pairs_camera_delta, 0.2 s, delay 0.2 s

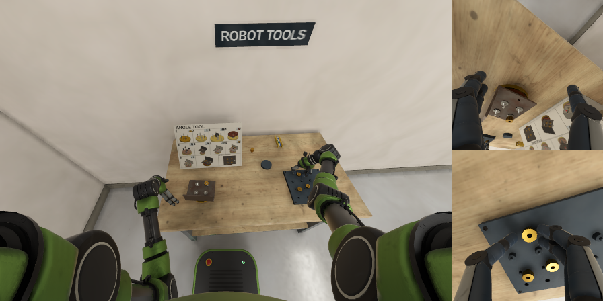R 465 145 963, 0 62 79, 99 10 -8, 31, tips 0 -25 146, 12 24 146, -12 24 146. L -305 223 829, 22 49 84, -50 -68 53, 126, tips 0 75 145, 12 -74 147, -12 -74 147. Base. Head 0 52. Camera 887, 0 -62 -79

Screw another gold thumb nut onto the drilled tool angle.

R: position x=+0 y=+4 z=+5 grip=+1 thumb thumb_x=+0 thumb_y=+0 thumb_z=+0 index index_x=+0 index_y=+0 index_z=+0 middle middle_x=+0 middle_y=+0 middle_z=+0 | L: position x=+0 y=+0 z=+0 rotation rx=+0.0 ry=+0.1 rz=-0.1 | base forward=+0 left=+0 turn_left=+0.0 | head pan=-0.1 tilt=+0.0
